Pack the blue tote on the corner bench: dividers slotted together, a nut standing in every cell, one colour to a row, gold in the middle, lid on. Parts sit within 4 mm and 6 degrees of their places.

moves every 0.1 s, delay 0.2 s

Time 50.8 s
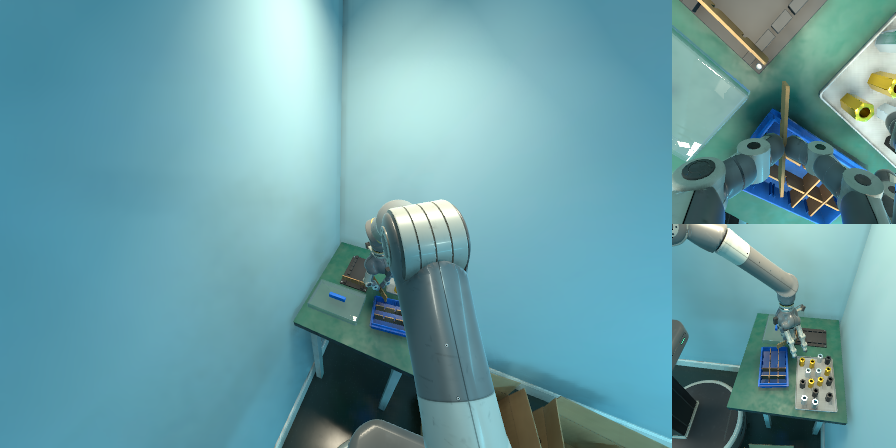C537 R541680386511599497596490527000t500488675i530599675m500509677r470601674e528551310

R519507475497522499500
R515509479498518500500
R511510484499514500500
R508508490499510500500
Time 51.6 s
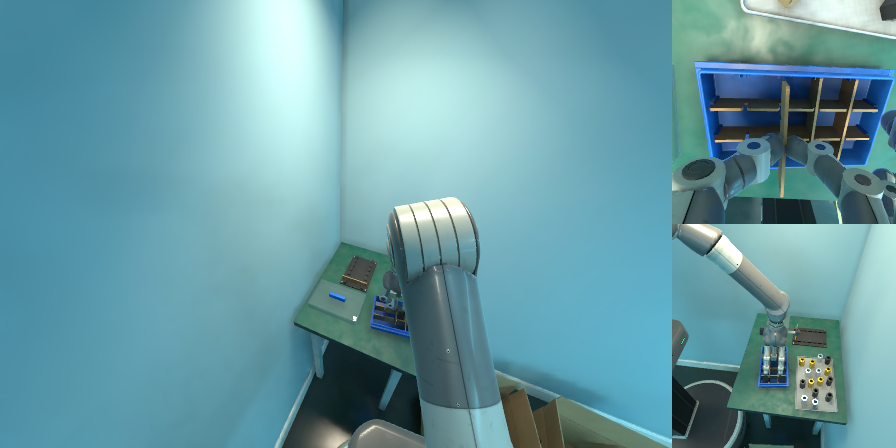C537 R554685368508599488596489474000t500488675i530595676m500509677r470600675e529548307

hold
R500500500
R500501500
R500503500500500501500
R500504500
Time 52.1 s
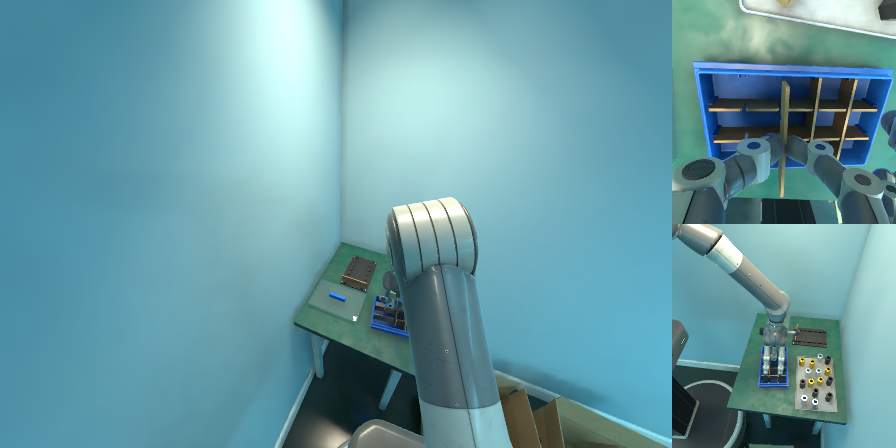C537 R554686368509599488596488474000t500488675i530595676m500509677r470600675e529549308

R501504500
R501504501
R501505502
R501506501
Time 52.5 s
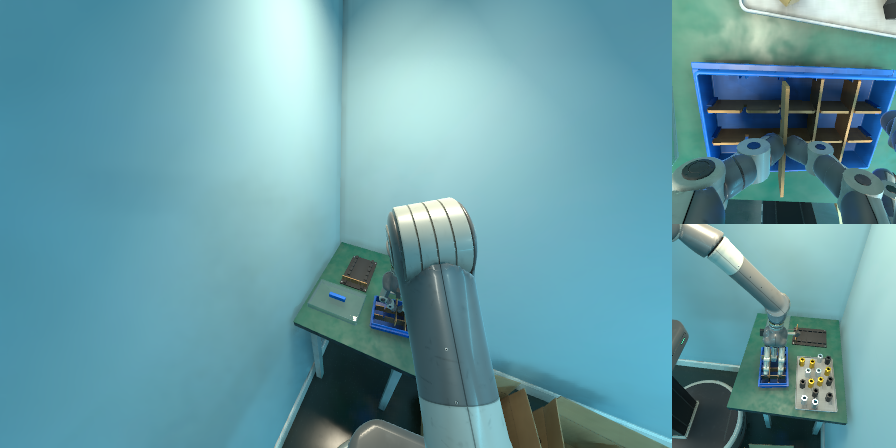C537 R554687368508599487596489474000t500488675i530595676m500509677r470600675e529549309

R500506500
R500505498503500499500
R500504497505500498500
R499504497505500498500
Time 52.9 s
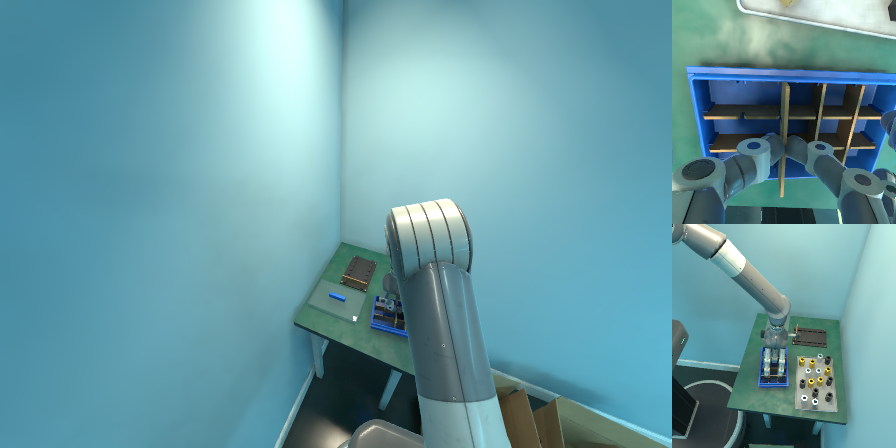C537 R554690369508599487596489474000t500488675i530595676m500509677r470600675e529551310

R499505498505500499500
R500505499
R500505499
R500505501
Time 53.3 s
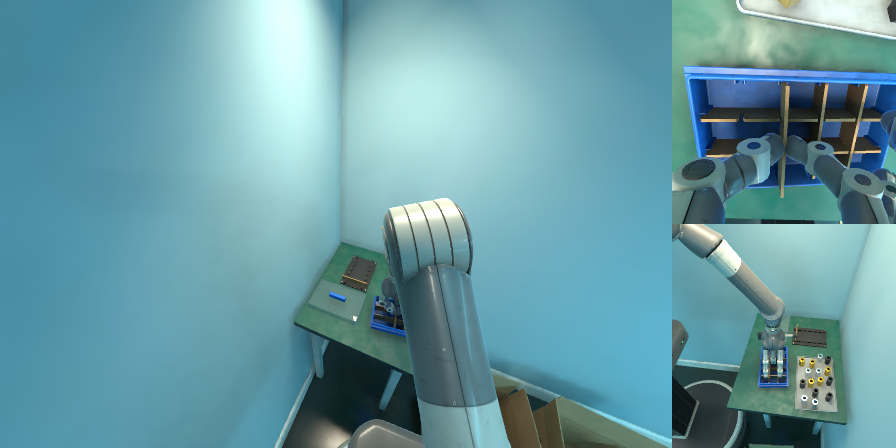C537 R554692368510599495596489473000t500488675i530595676m500509677r470600675e528549308

R500505501
R501505500
R501505500
R500505500
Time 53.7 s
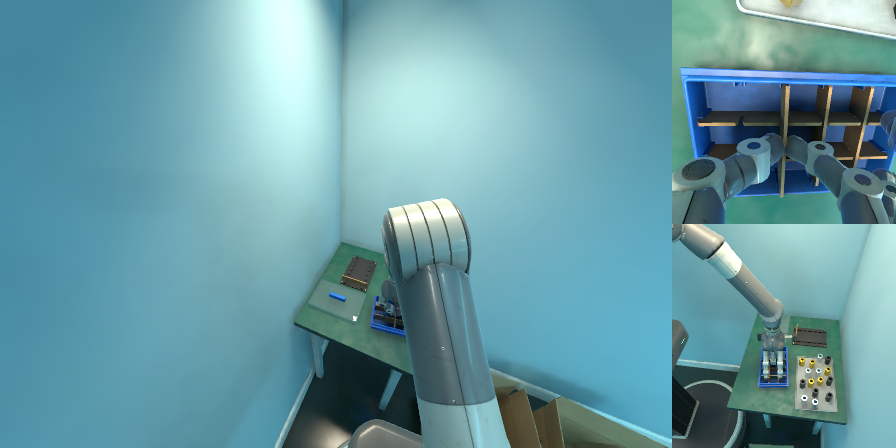C537 R554694368510599495596489473000t500488675i530595676m500509677r470600675e528550309

R500505500
R501505500
R501505500
hold
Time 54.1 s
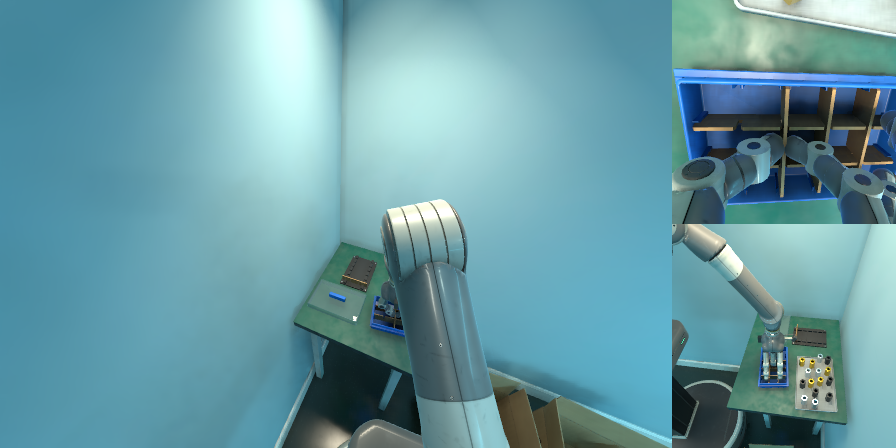C537 R554696368510599495596489473000t500488675i530595676m500509677r470600675e528552311

R500500500
hold
hold
hold
